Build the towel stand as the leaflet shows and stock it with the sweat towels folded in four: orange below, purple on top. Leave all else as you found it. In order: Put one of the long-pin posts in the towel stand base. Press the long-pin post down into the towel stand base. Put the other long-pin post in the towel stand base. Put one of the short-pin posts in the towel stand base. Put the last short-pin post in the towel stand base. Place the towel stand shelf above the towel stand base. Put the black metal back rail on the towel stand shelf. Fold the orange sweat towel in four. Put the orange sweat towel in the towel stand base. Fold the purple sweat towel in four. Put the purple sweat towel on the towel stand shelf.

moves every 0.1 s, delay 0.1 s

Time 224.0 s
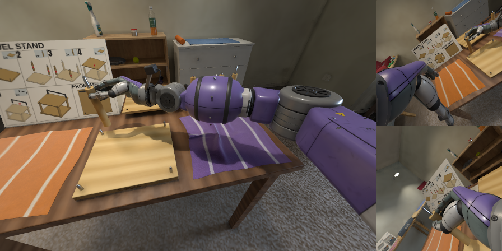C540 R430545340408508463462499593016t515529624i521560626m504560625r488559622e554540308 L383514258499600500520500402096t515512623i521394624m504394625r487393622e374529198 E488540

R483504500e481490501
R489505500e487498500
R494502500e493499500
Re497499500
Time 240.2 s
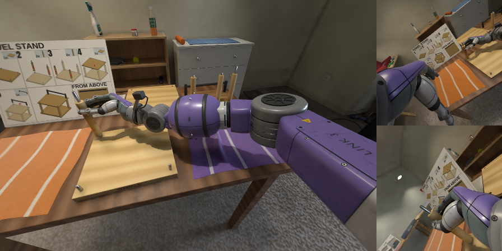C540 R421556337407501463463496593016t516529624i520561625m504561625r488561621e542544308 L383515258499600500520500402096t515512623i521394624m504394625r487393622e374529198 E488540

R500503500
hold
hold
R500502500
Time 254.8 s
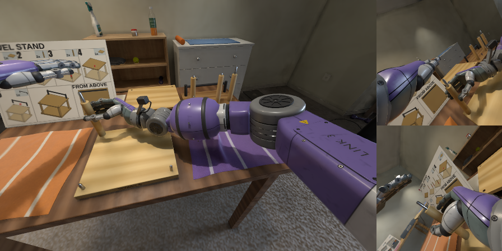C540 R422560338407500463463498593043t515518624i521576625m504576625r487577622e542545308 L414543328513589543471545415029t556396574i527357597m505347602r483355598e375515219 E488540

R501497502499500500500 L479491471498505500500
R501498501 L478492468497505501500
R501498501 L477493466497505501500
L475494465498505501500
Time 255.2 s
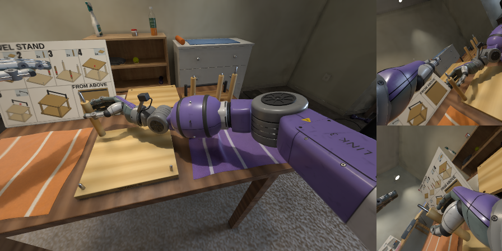C540 R423558339407499463463500593043t515518624i521576625m504576625r487577622e543543308 L405539315515591539465542416029t556396574i527357597m505347602r483355598e373523208 E488540

R501500500499500499500 L472496463498505501500
R500500500 L472496462497504501500
R500500500500500500500 L474498465497504500500
L478499472497503500500
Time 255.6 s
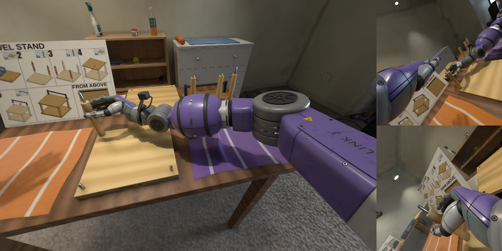C540 R423558339407500463463501593043t515518624i521576625m504576625r487577622e543543308 L394537299517592536459540418029t556396574i527357597m505347602r483355598e374534198 E488540

L483500480498502501500
L488500485
R500500500 L493501493
L497500498499500500500
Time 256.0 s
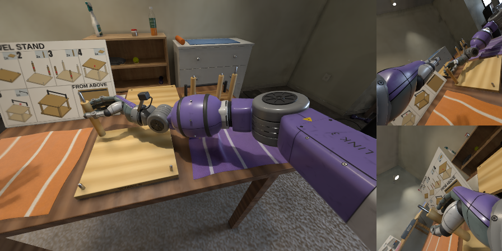C540 R423558339407500463463500593043t515518624i521576625m504576625r487577622e543543308 L387537291518592534456539419029t556396574i527357597m505347602r483355598e375540194 E488540

L500500500
hold
Rt500503500i500498500m500497500r500497500
Rt500505500i500496500m500495500r500495500
Rt500505500i500496500m500495500r500495500
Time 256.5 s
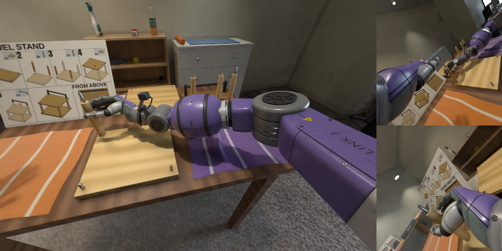C540 R423558339407500463463500593042t515518624i521576625m504575625r488576622e543543308 L387537290518593534456538419029t556396574i527357597m505347602r483355598e375540194 E488540

Rt500505500i500496500m500495500r500495500
Rt500504500i500496500m500495500r500495500
Rt500504500i500496500m500495500r500495500
Rt500504500i500496500m500495500r500495500
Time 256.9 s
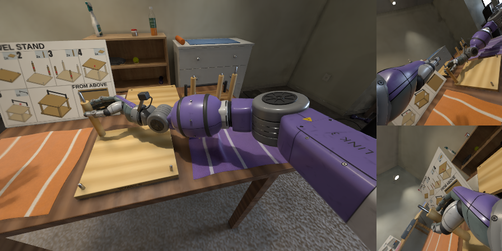C540 R423558339407500463463500593030t515524625i521570625m504569625r488570622e543543308 L387537290518593534456538419029t556396574i527357597m505347602r483355598e375540194 E488540

Rt500505500i500496500m500495500r500495500
Rt500505500i500496500m500495500r500495500
Rt500505500i500496500m500495500r500494500
Rt499500500i500496501m500500499r500494500
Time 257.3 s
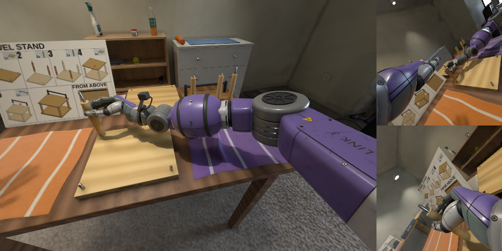C540 R423558339407500463463500593021t515529625i521565625m504563626r488563622e543543308 L387537290518593534456538419029t556396574i527357597m505347602r483355598e375540194 E488540

Ri500496500m500501499r500500499
Rt500500499i500494500
Rt500504499i500497499r500498499
Rt501510498i500496499m500498500r500499500
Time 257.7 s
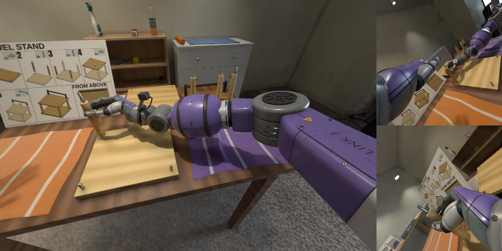C540 R423558339407500463463500593020t515527625i521561626m504563625r487562621e543543308 L387537290518593534456538419029t556396574i527357597m505347602r483355598e375540194 E488540

Rt501516496i499494497m500497499
R500499500t501518495i499491497m500496499r500498499
R501498500
R501497500
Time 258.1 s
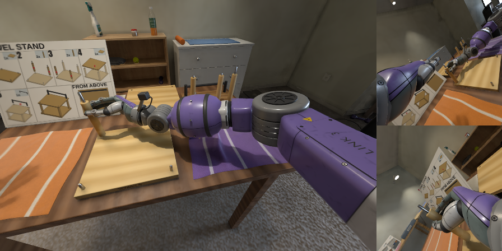C540 R423558339407500463463500593017t515530624i521561626m504562625r487562622e543543308 L387537290518593534456538419029t556396574i527357597m505347602r483355598e375540194 E488540

R500497500t501515496i500490497r501497499
R500497500
R500497500
hold
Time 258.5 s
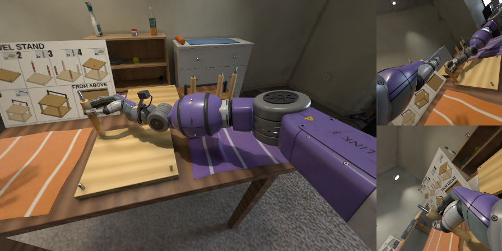C540 R423557339407500463463500593017t515529625i521561626m504562625r488561621e543543308 L387537290518593534456538419029t556396574i527357597m505347602r483355598e375540194 E488540

hold
hold
R500502500
R500504500
R499504500
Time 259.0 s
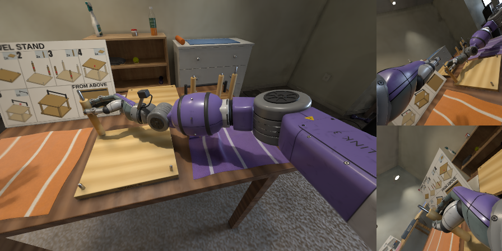C540 R423557339407500463463500593017t515529625i521561626m504562625r488561621e543543308 L387537290518593534456538419029t556396574i527357597m505347602r483355598e375540194 E488540

R499504500
R500503500
R501503500
hold
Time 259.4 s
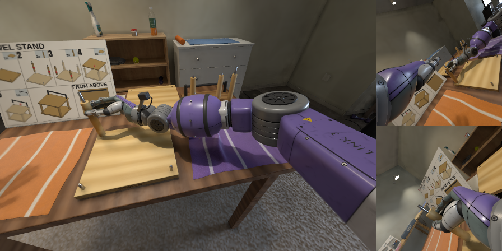C540 R423558339407500463463500593017t515529625i521561626m504562625r488561621e543543308 L387537290518593534456538419029t556396574i527357597m505347602r483355598e375540194 E488540

R500502500
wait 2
Rt500508498i499495498m500498499r500499500
Rt499500500i500499500m500499500r500499500
Rt500499500i500501500m500501500r500501500
Rt500499500i500502500m500502500r500502500
Rt500499500i500502500m500503500r500503500
